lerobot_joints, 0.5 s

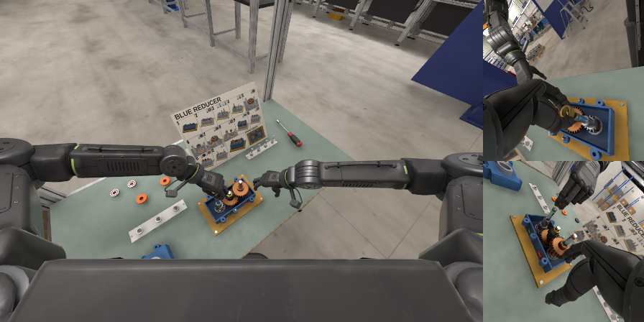R joints 71 54 -110 124 47 -33 21, 369 -93 982, 0 0 -100, 41 91 0, 66, tips 12 -1 104, 20 79 105, 5 78 105, -8 34 55, -18 33 50. L joints 79 53 -110 123 91 -38 -38, 340 88 1014, 0 0 -100, 16 99 0, 18, tips 12 -25 105, 20 -55 105, 5 -55 105, -9 -36 47, -18 -35 42. Torso joints 891. Base. Head 0 56. Camera 125 0 1549, 56 0 -83, 0 -100 0
{"right_j1.pos": 71.4, "right_j2.pos": 54.0, "right_j3.pos": -109.6, "right_j4.pos": 124.3, "right_j5.pos": 46.5, "right_j6.pos": -33.2, "right_j7.pos": 20.6, "right_grip.pos": 82, "right_thumb_x.pos": 12.2, "right_thumb_y.pos": -0.5, "right_thumb_z.pos": 104.3, "right_index_x.pos": 19.9, "right_index_y.pos": 78.9, "right_index_z.pos": 105.2, "right_middle_x.pos": 5.1, "right_middle_y.pos": 78.2, "right_middle_z.pos": 105.1, "right_ring_x.pos": -8.5, "right_ring_y.pos": 33.6, "right_ring_z.pos": 55.3, "right_little_x.pos": -17.8, "right_little_y.pos": 32.6, "right_little_z.pos": 50.1, "left_j1.pos": 78.8, "left_j2.pos": 52.6, "left_j3.pos": -110.0, "left_j4.pos": 122.9, "left_j5.pos": 90.8, "left_j6.pos": -37.6, "left_j7.pos": -38.0, "left_grip.pos": 22, "left_thumb_x.pos": 12.2, "left_thumb_y.pos": -24.5, "left_thumb_z.pos": 104.5, "left_index_x.pos": 19.6, "left_index_y.pos": -54.8, "left_index_z.pos": 105.3, "left_middle_x.pos": 5.2, "left_middle_y.pos": -54.8, "left_middle_z.pos": 105.3, "left_ring_x.pos": -8.7, "left_ring_y.pos": -35.8, "left_ring_z.pos": 46.9, "left_little_x.pos": -18.4, "left_little_y.pos": -35.2, "left_little_z.pos": 42.4, "t1.pos": 890.7, "forward.pos": 0.0, "left.pos": 0.0, "turn_left.pos": 0.0, "pan.pos": 0.0, "tilt.pos": 55.9}

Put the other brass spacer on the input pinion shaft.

{"right_j1.pos": 71.4, "right_j2.pos": 54.0, "right_j3.pos": -109.6, "right_j4.pos": 124.3, "right_j5.pos": 46.6, "right_j6.pos": -33.2, "right_j7.pos": 20.6, "right_grip.pos": 82, "right_thumb_x.pos": 12.1, "right_thumb_y.pos": -0.4, "right_thumb_z.pos": 104.4, "right_index_x.pos": 19.7, "right_index_y.pos": 79.1, "right_index_z.pos": 105.0, "right_middle_x.pos": 5.1, "right_middle_y.pos": 79.1, "right_middle_z.pos": 105.0, "right_ring_x.pos": -8.5, "right_ring_y.pos": 33.5, "right_ring_z.pos": 55.3, "right_little_x.pos": -17.4, "right_little_y.pos": 32.7, "right_little_z.pos": 49.9, "left_j1.pos": 76.3, "left_j2.pos": 52.5, "left_j3.pos": -110.5, "left_j4.pos": 121.0, "left_j5.pos": 91.0, "left_j6.pos": -36.1, "left_j7.pos": -40.7, "left_grip.pos": 4, "left_thumb_x.pos": 13.5, "left_thumb_y.pos": -34.9, "left_thumb_z.pos": 101.9, "left_index_x.pos": 18.8, "left_index_y.pos": -49.6, "left_index_z.pos": 104.1, "left_middle_x.pos": 5.1, "left_middle_y.pos": -49.7, "left_middle_z.pos": 103.6, "left_ring_x.pos": -8.8, "left_ring_y.pos": -36.0, "left_ring_z.pos": 46.8, "left_little_x.pos": -18.1, "left_little_y.pos": -35.2, "left_little_z.pos": 42.3, "t1.pos": 890.7, "forward.pos": 0.2, "left.pos": -0.1, "turn_left.pos": 0.0, "pan.pos": -0.1, "tilt.pos": 55.9}
